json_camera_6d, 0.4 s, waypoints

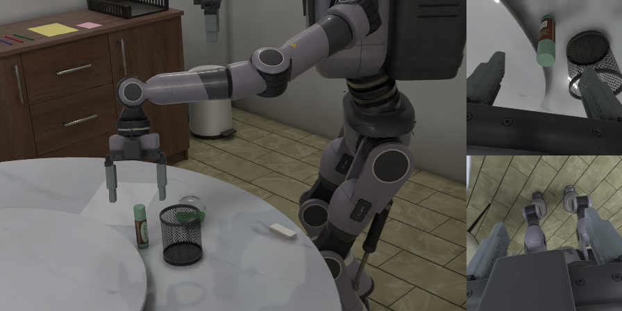R -54 -328 1852, 4 91 41, 3 -41 91, 94. L -194 80 1407, 4 99 11, 100 -4 -1, 89. Camera 762, -4 -91 -41
{"right": {"position": [-0.054, -0.328, 1.852], "rotation": [-0.999, 0.019, 0.044, 0.032, -0.409, 0.912], "gripper": 0.094}, "left": {"position": [-0.194, 0.080, 1.407], "rotation": [0.004, -0.106, 0.994, 0.999, -0.040, -0.008], "gripper": 0.089}}

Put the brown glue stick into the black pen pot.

{"right": {"position": [-0.054, -0.329, 1.853], "rotation": [-0.999, 0.019, 0.044, 0.032, -0.409, 0.912], "gripper": 0.094}, "left": {"position": [-0.193, 0.114, 1.418], "rotation": [0.004, -0.108, 0.994, 0.999, -0.039, -0.008], "gripper": 0.047}}
